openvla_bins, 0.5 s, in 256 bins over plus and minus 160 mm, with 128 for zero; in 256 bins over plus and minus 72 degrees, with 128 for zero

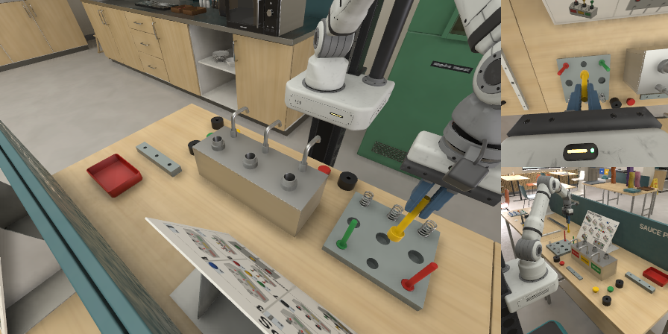R 281 67 373, 2 71 70, -78 -43 46, 11. Base. Camera 556, -2 -72 -70

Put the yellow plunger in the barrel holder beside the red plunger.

131 177 175 128 128 128 0 128 128 128
